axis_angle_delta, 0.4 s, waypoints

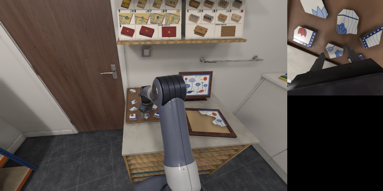R 571 73 856, 0 0 -100, 71 -71 0, 70. Base. Camera 27 146 1492, 77 -7 -63, -10 -100 0

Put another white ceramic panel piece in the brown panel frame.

position: 0.2 -0.1 -1.2
base: 0.0 0.0 0.0
